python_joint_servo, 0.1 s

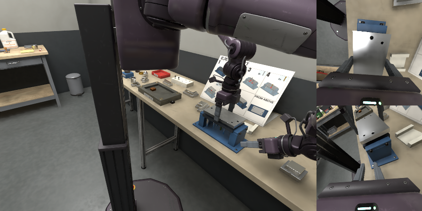R joints 78 41 -131 73 -27 58 -143, 409 -167 66, -39 72 -57, 92 28 -28, 26. L joints 84 9 -111 96 -69 -8 114, 384 -15 107, 0 0 -100, 89 46 0, 90. Torso joints 916. Base. Camera -7 -592 510, 13 86 -49, 99 -15 1
right.servo_j([1.366, 0.712, -2.284, 1.279, -0.470, 1.004, -2.499])
right.gripper.move(0.026)
left.servo_j([1.466, 0.152, -1.938, 1.672, -1.196, -0.148, 1.989])
left.gripper.move(0.090)
torso.move(0.916)
base.move(0.000, 0.000, 0.000)

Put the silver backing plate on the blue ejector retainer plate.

right.servo_j([1.365, 0.712, -2.284, 1.279, -0.470, 1.004, -2.499])
left.servo_j([1.469, 0.152, -1.935, 1.674, -1.199, -0.146, 1.991])
left.gripper.move(0.080)
